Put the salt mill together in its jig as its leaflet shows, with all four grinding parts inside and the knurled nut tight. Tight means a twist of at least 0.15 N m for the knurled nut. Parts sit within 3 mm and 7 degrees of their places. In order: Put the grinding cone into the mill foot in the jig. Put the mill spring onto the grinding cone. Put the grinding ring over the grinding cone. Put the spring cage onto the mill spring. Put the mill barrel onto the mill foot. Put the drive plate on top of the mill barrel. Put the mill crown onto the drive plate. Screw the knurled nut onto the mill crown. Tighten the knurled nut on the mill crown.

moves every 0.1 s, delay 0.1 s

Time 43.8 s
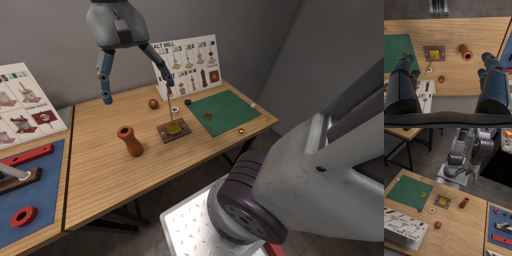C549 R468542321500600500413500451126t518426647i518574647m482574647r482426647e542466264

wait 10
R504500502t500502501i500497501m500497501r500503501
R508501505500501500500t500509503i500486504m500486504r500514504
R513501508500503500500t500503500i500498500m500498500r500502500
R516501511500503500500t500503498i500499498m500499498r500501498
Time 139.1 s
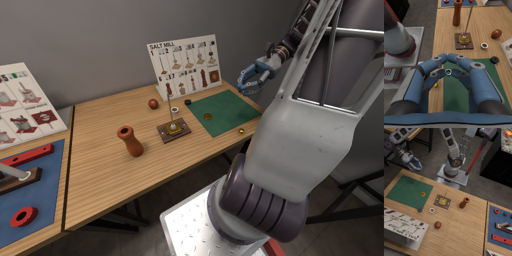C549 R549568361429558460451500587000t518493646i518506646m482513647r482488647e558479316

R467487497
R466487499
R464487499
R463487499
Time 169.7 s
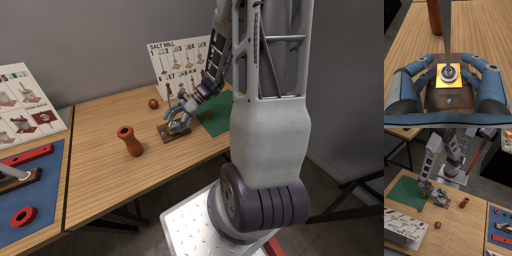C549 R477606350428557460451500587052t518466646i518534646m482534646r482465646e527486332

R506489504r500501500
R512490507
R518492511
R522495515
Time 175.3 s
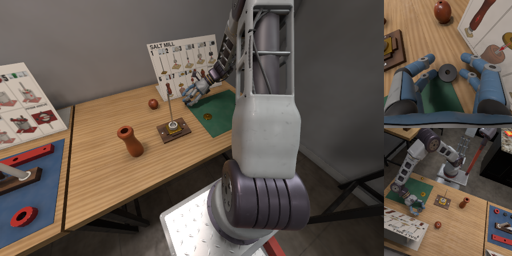C549 R492613403424563483488513598048t518468646i518532647m482532646r482468646e537503351

Rt500507499i500489498m500490498r500510498
Rt500507499i500490498m500490498r500510498
Rt500506499i500492498m500491498r500509498
Rt500505499i500494499
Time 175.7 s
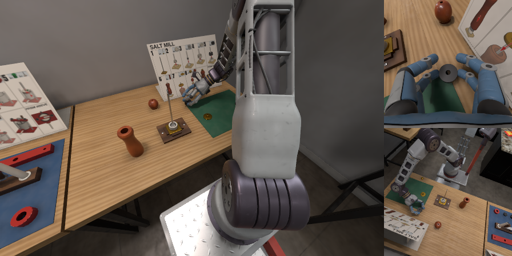C549 R492613403424563483488513598031t518475645i518522645m482526645r482474645e537503350

Rm500491499r500509499
Ri500498500
hold
hold
R500500500
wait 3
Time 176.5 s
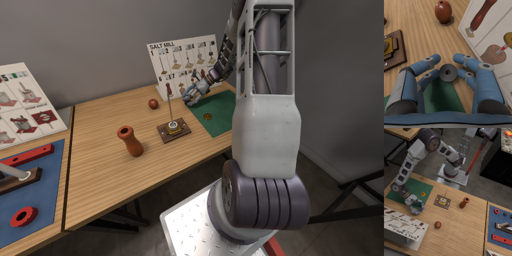C549 R492613403424563482488513598022t518479645i518517644m482526646r482474646e537503350

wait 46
R500496500
R500492500
R500486500
R499483500500499500500
R499478499501497501500
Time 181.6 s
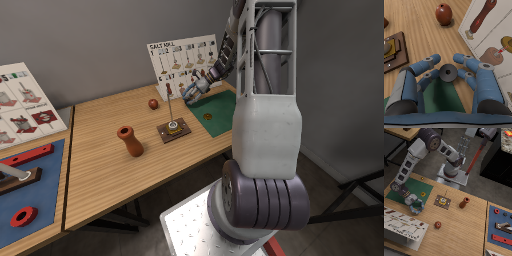C549 R492610403424563482488514598022t518479645i518517644m482526646r482474646e537501349

R500475497501496501500
R500472494501496501500
R499472491501495501500
R498473489501495502500
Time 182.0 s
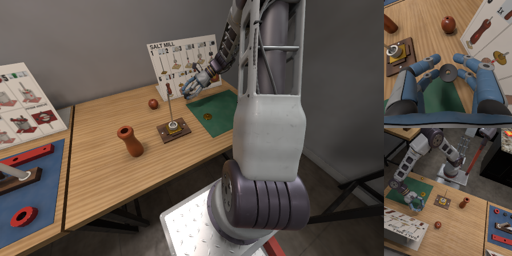C549 R492599401425563480483512598022t518479645i518517644m482526646r482474646e537495343

R499473487501495502500
R499473485501496502500
R498474484501496501500
R497475483501495501500
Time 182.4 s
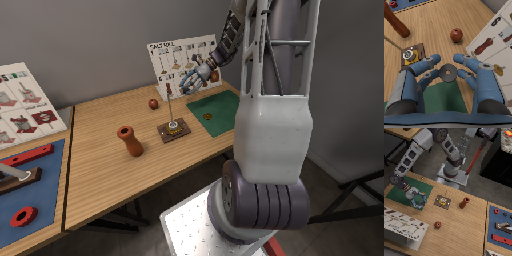C549 R491589396425561476477510597022t518479645i518517644m482526646r482474646e537491338

R497475482501495502500
R497475481501495502500
R497476480501495501500
R497477480501495501500
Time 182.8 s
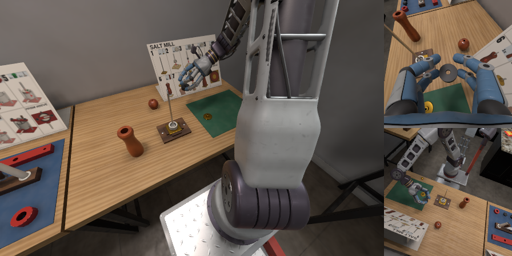C549 R490578388425560472470507595022t518479645i518517644m482526646r482474646e536483328

R497478480501496502500
R497479481501496502500
R497479481501495501500
R497479481500495501500
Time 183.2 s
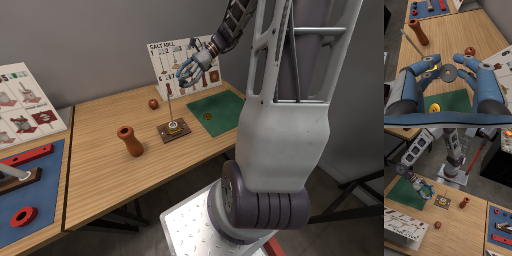C549 R489569380426559469465505593022t518479645i518517644m482526646r482474646e535478320

R496478479500495501500
R495479478501496502500
R494479477501496502500
R494481477501496501500
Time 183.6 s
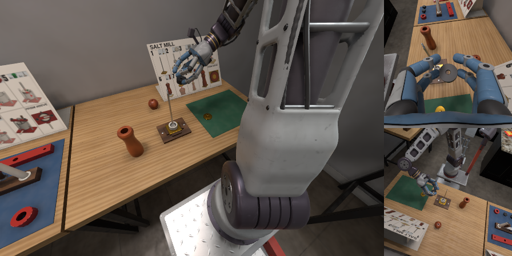C549 R488561372427559465459504591022t518479645i518517644m482526646r482474646e534475313

R492483477501495501500
R491486476501495501500
R489490477501496502500
R488495477501497501500
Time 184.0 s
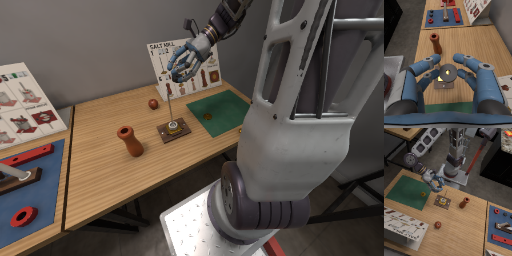C549 R485554363428558462454501589022t518479645i518517644m482526646r482474646e533471304

R487500479500498501500
R487504481
R488506485
R490506488
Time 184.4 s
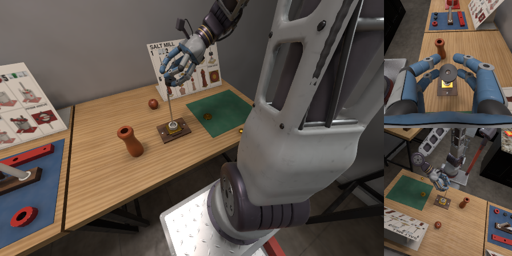C549 R479554353428557460451500587022t518479645i518517644m482526646r482474646e532469297

R492505492
R496503495
hold
hold
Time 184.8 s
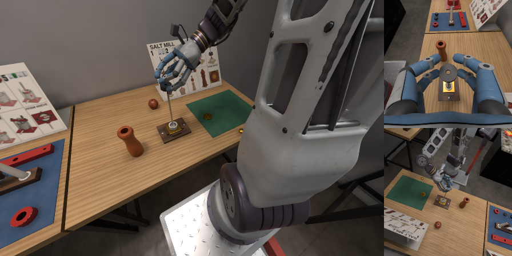C549 R476556350428557460451500587022t518479645i518517644m482526646r482474646e531469296

hold
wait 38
R501501500
R501502500
R501504500
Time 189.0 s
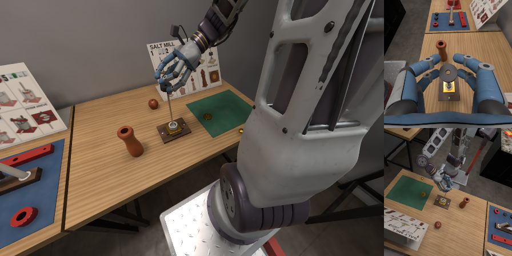C549 R477556350428557460451500587022t518479645i518517644m482526646r482474646e531469296

R500505500
R500506500
R500505500
R500505500
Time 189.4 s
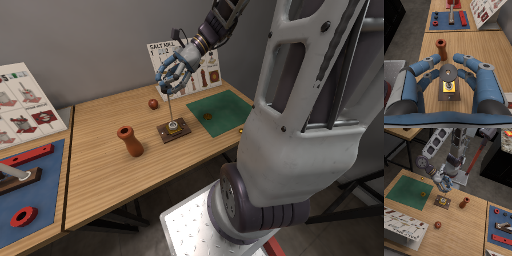C549 R477558350428557460451500587022t518479645i518517644m482526646r482474646e531469297

R500504500
R500504499
R500503499
R500504500
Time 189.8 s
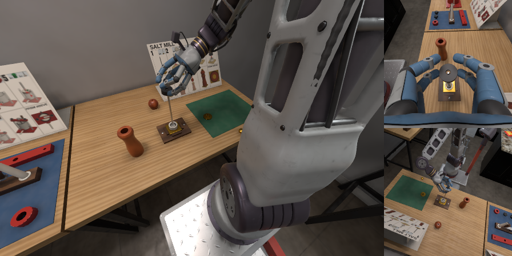C549 R477560350428557460451500587022t518479645i518517644m482526646r482474646e531469298

R500504500
R500504500
R500503500
hold
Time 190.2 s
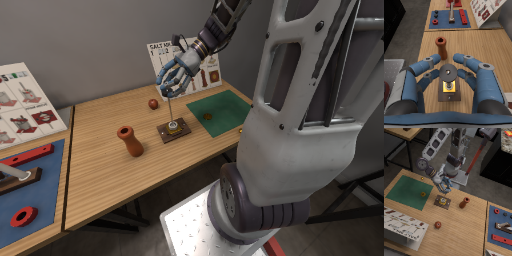C549 R477561350428557460451500587022t518479645i518517644m482526646r482474646e531470299

hold
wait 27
R500501500
R500503500
R500505500
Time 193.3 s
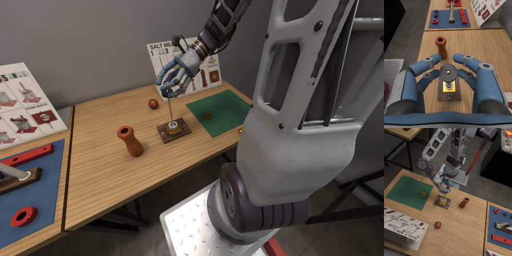C549 R477562350428557460451500587022t518479645i518517644m482526646r482474646e531470299

R500506500
R500506500
R500505500
R500505500
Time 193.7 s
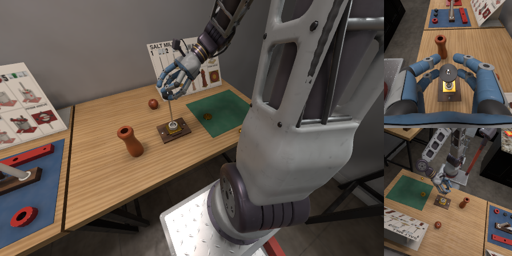C549 R477564350428557460451500587022t518479645i518517644m482526646r482474646e531470301

R500506500
R500506500
R500506500
R500506499
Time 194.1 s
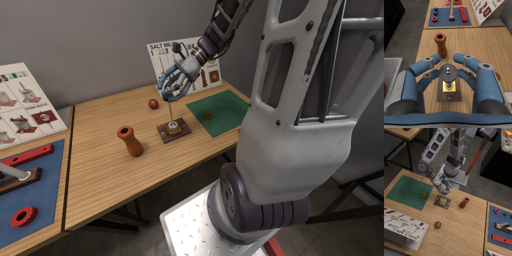C549 R477566350428557460451500587022t518479645i518517644m482526646r482474646e531471302

R500506499
R500506499
R500507500
R500507500
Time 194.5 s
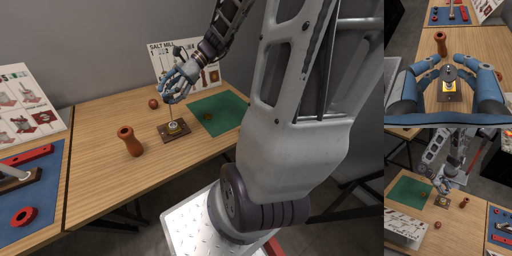C549 R477569350428557460451500587022t518479645i518517644m482526646r482475646e531471304

R500506500
R500506500
R500506500
R500506500
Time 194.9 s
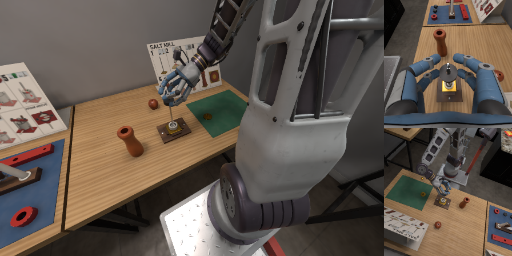C549 R477571350428557460451500587022t518479645i518517644m482526646r482475646e530472305

R500506500
R500506500
R500506500
R500506500
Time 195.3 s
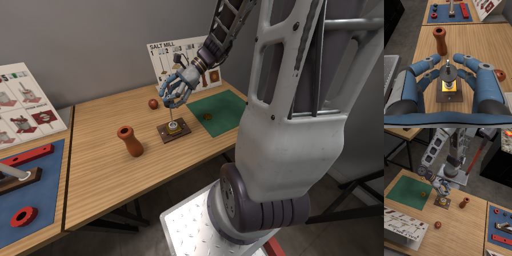C549 R477574350428557460451500587022t518479645i518517644m482526646r482475646e530472307

R500507500
R500507500
R500506500
R500506500
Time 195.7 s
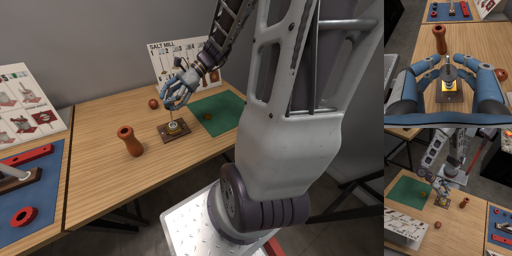C549 R477576350428557460451500587022t518479645i518517644m482526646r482475646e530473309

R500506500
R500506500
R500506500
R500506500
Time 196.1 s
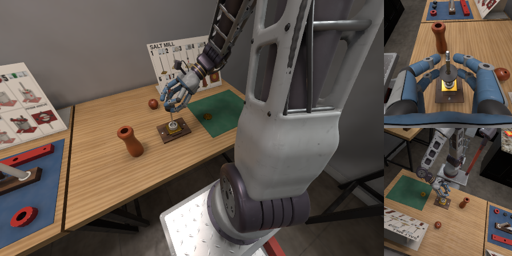C549 R477579350428557460451500587022t518479645i518517644m482526646r482475646e530474310

R500506500
R500506500
R500507500
R500507500
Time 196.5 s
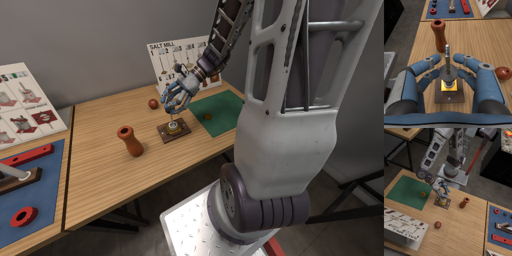C549 R477581350428557460451500587022t518479645i518517644m482526646r482475646e530475312

R500506500
R500506500
R500506500
R500506500
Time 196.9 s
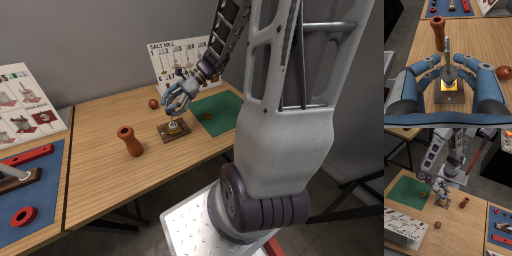C549 R477584350428557460451500587022t518479645i518517644m482526646r482475646e529476315

R500506500
R500507500
R500507500
R500506500
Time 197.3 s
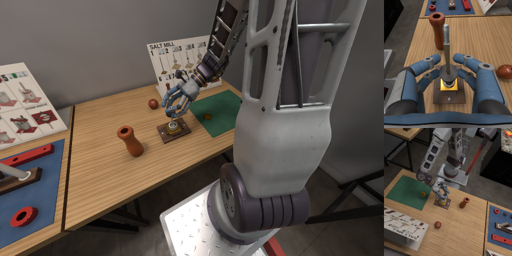C549 R477587350428557460451500587022t518479645i518517644m482526646r482475646e529476316

R500506500
R500506500
R500506500
R500506500
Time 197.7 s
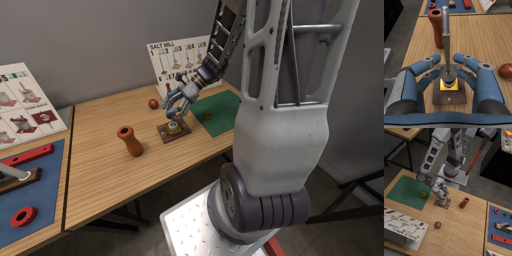C549 R477589350428557460451500587022t518479645i518517644m482526646r482475646e529477318

R500507500
R500506500
R500506500
R500506500
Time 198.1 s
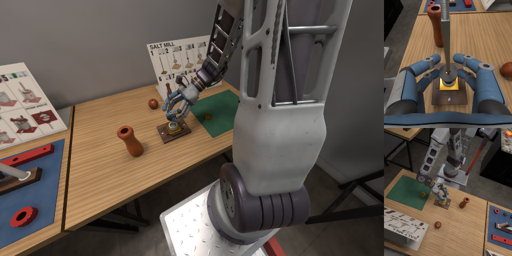C549 R477591350428557460451500587022t518479645i518517644m482526646r482475646e529479320

R500506500
R500506500
R501506500
R501507500
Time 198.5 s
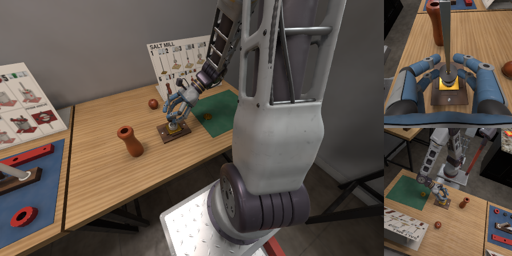C549 R477594350428557460451500587022t518479645i518517644m482526646r482475646e528480322

R500506500
R500507500
R500506500
R500506500
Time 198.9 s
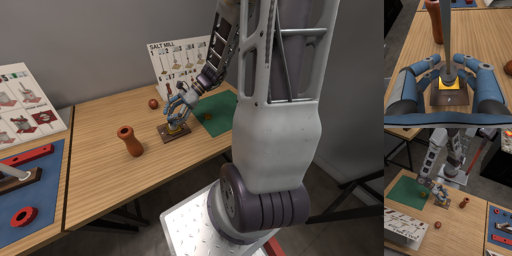C549 R477597350428557460451500587022t518479645i518517644m482526646r482475646e528481324

R500506500
R500506500
R500506500
R500505500
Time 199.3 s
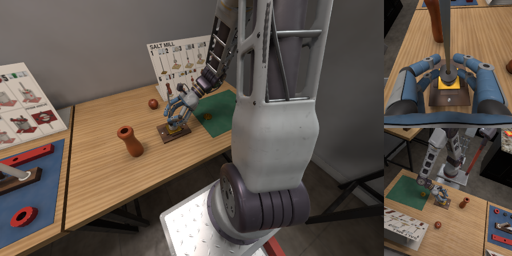C549 R477599350428557460451500587022t518479645i518517644m482526646r482475646e528482326

R500505500
R500504500
R500503500
R500502500
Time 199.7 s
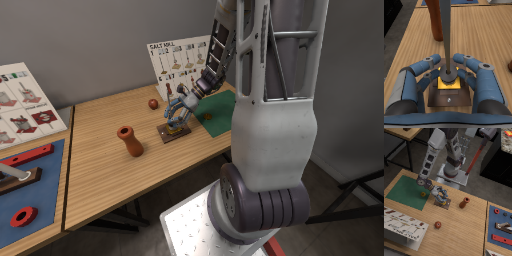C549 R477601350428557460451500587022t518479645i518517644m482526646r482475646e528483328

R500502500
R500503500
R500503500
R500503500
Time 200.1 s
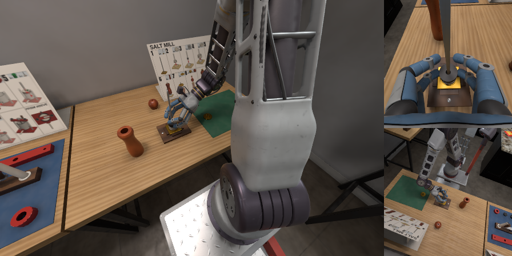C549 R477602350428557460451500587022t518479645i518517644m482526646r482475646e528484329

R500503500
R500503500
R500503500
R500499500
